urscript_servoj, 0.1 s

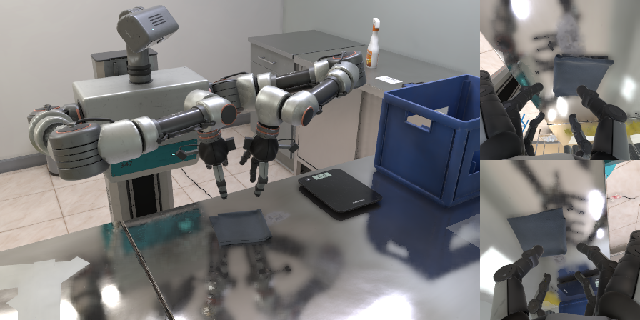R joints 102 1 -86 104 -82 81 122, 334 116 108, 4 17 -98, -95 32 2, 54, tips 0 -37 145, 23 103 129, 0 35 147, -23 101 131. L joints 118 57 -110 126 -67 78 46, 364 203 106, -7 -17 -98, 95 -32 -2, 54, tips 0 37 145, 23 -102 129, 0 -35 147, -23 -103 129. Torso joints 634. Base. Camera 1339 -337 730, -80 40 -44, 46 89 -1
servoj([1.7812, 0.0233, -1.5092, 1.8172, -1.4270, 1.4212, 2.1350]) # right
rq_move(145) # right
set_thumb([0.000, -0.037, 0.145]) # right
set_index([0.023, 0.103, 0.129]) # right
set_middle([0.000, 0.035, 0.147]) # right
set_ring([-0.023, 0.101, 0.131]) # right
servoj([2.0629, 0.9971, -1.9191, 2.2004, -1.1779, 1.3538, 0.8044]) # left
rq_move(145) # left
set_thumb([0.000, 0.037, 0.145]) # left
set_index([0.023, -0.102, 0.129]) # left
set_middle([0.000, -0.035, 0.147]) # left
set_ring([-0.023, -0.103, 0.129]) # left
set_torso([0.634])
set_base([0.000, 0.000, 0.0000])

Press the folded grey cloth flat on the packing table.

halt
